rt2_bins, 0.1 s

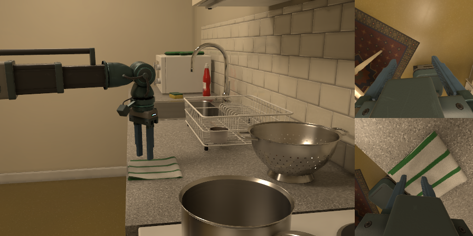R 198 -733 42, 7 -1 -100, -74 -67 -5, 33. L 794 169 42, 0 0 -100, 0 -100 0, 80. Camera -757 -702 361, 97 -13 -22, -14 -99 -1

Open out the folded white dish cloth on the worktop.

0 132 131 128 126 126 154 166 128 128 128 128 128 128 0
